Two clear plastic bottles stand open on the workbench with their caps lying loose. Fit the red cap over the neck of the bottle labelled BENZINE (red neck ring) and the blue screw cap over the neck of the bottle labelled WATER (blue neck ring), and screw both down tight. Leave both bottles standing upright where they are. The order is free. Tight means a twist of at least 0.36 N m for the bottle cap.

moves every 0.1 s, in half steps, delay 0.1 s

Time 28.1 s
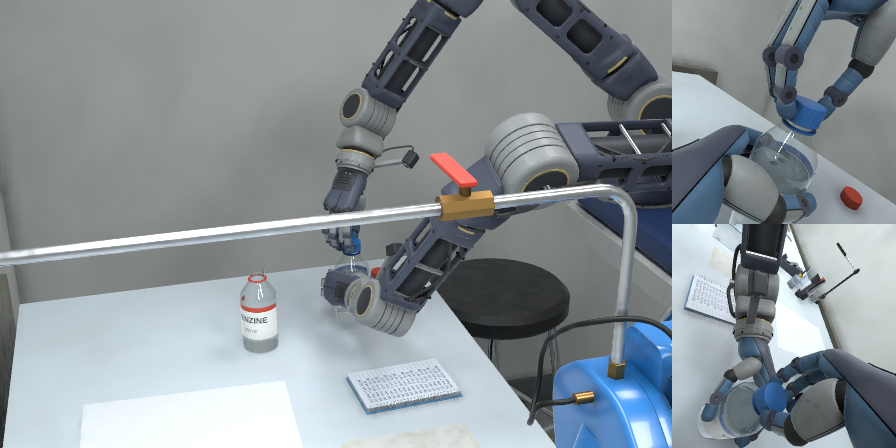C523 R500663620500600500455500411018t511524604i522557605m503552605r490549602e563555647 L502682624530534589595501468037t513486604i518437605m504435605r490431602e560606554

R504498498500514500500
R505498498500524500500
R505498498500528500500t510534483i492476489
R504498498500528500500
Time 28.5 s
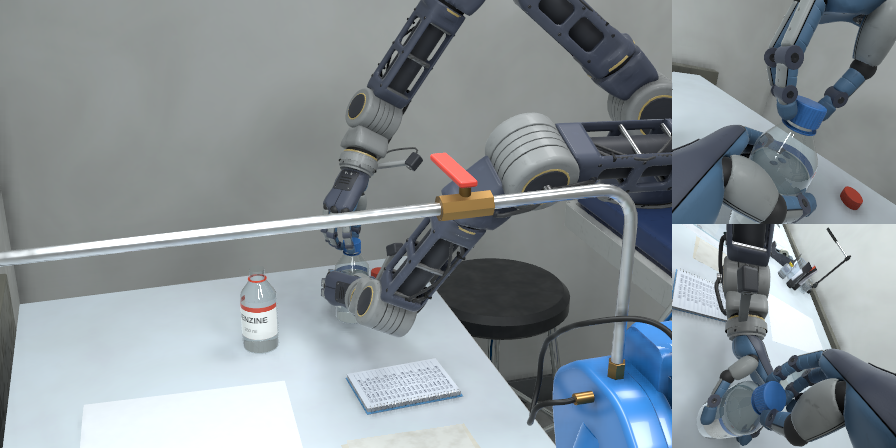C523 R500663621500600500442500419017t510524603i524557605m503551605r490549602e564553647 L502682624530534589595501468037t513486604i518437605m504435605r490431602e560606553

R504496498500530500500
R504496498500530500500t513534483i501476491
R504498498500530500500i504479492m501492496
R504496498500532500500
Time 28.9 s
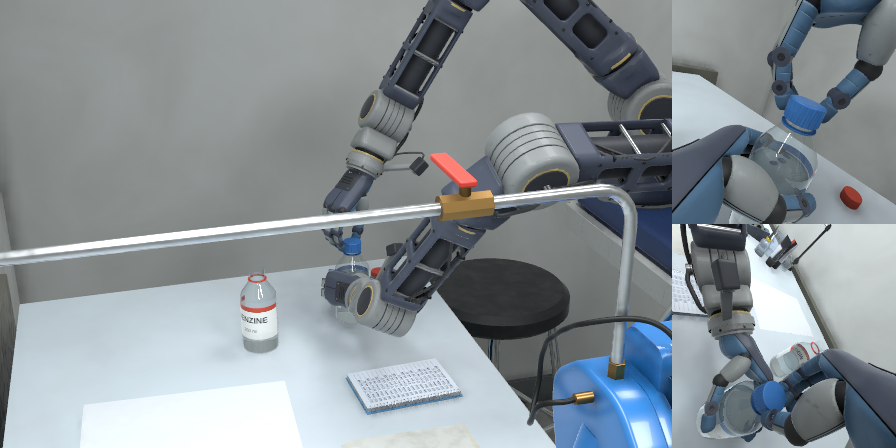C523 R500663621500600500426500433015t510525603i513556604m503548603r490549602e566551647 L503682623530534589595501468036t513486604i518438604m504435605r491431602e560606553

R506496497500532500500t512533483i504478492m501495498
R506498494500530500500t511533482i503474490m501495499r500498500 Li499517497
R507498492500530500500t509530485i502473490m500495500r500497500
R505498491500528500500
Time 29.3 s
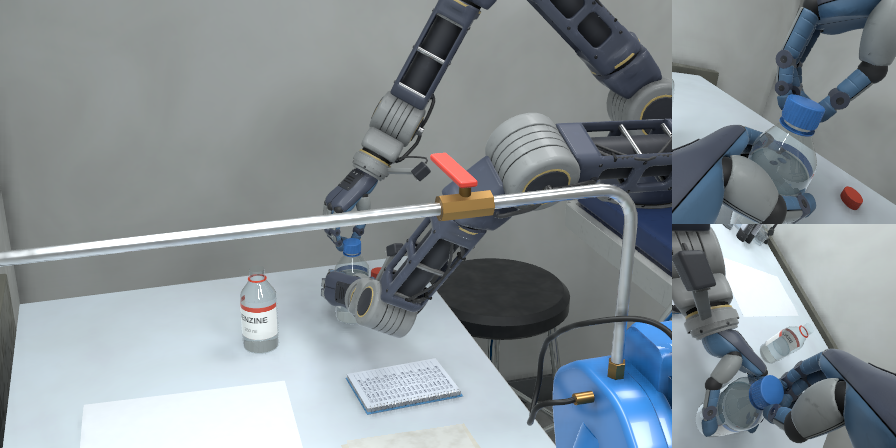C523 R500663621500600500413500450007t511530602i516557605m504543601r490548603e568550645 L502681623530534589595501468036t513486604i518438604m504436605r491431602e560606553

R505498491500516500500t510527486i500471488m500497499
Rt511529484i498468486m500496498r500496500
hold
R504498493498500499500
